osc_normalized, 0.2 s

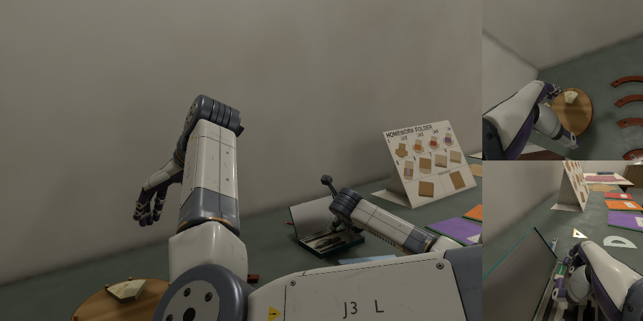R 488 -561 784, 52 -31 -80, -51 -86 0, 17, tips 17 24 107, 18 68 108, 6 44 68, -10 41 61, -22 40 55. L 649 6 1016, 0 0 -100, -100 0 0, 96, tips 15 12 123, 21 -106 124, 4 -106 125, -13 -107 122, -28 -104 102. Base. Camera 232 476 1296, 48 -84 -26, -87 -49 -4

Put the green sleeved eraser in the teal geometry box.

[-0.004, -0.005, -0.024, 0.000, 0.000, 0.000, 0.71, 0.000, 0.000, 0.000, 0.000, 0.000, 0.000, 0.000, 0.000, 0.000, 0.000, 0.000, 0.000, 0.000, 0.000, 0.000, 0.000, 0.000, 0.000, 0.000, 0.000, 0.000, -1.00, 0.000, 0.000, 0.000, 0.000, 0.000, 0.000, 0.000, 0.000, 0.000, 0.000, 0.000, 0.000, 0.000, 0.000, 0.000, 0.000, 0.000, 0.000]
